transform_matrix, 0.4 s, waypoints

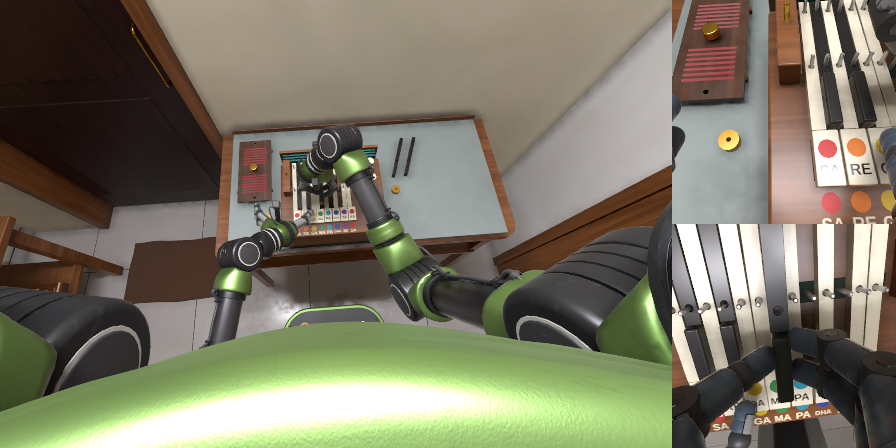R 487 8 162, 4 -9 -100, 0 -100 9, 5, tips 0 -13 143, 12 10 145, -12 10 146. L 435 117 153, 76 0 -64, -9 -99 -10, 126, tips 0 74 146, 12 -74 146, -12 -74 146. Base. Camera 87 -4 918, 36 -3 -93, -8 -100 0
right matrix: 0.999 0.001 0.040 0.487 0.004 -0.996 -0.090 0.008 0.040 0.090 -0.995 0.162; gripper: 0.005; thumb: 0.000 -0.013 0.143; index: 0.012 0.010 0.145; middle: -0.012 0.010 0.146
left matrix: 0.638 -0.090 0.764 0.435 -0.138 -0.990 -0.002 0.117 0.757 -0.105 -0.645 0.153; gripper: 0.126; thumb: 0.000 0.074 0.146; index: 0.012 -0.074 0.146; middle: -0.012 -0.074 0.146
base: 0.000 0.000 0.000

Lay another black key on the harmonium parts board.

right matrix: 1.000 0.002 0.017 0.488 0.003 -0.996 -0.087 0.009 0.017 0.087 -0.996 0.178; gripper: 0.000; thumb: 0.000 0.011 0.131; index: 0.012 -0.009 0.136; middle: -0.012 -0.012 0.135
left matrix: 0.639 -0.089 0.764 0.439 -0.139 -0.990 0.001 0.123 0.757 -0.107 -0.645 0.149; thumb: 0.000 0.075 0.145
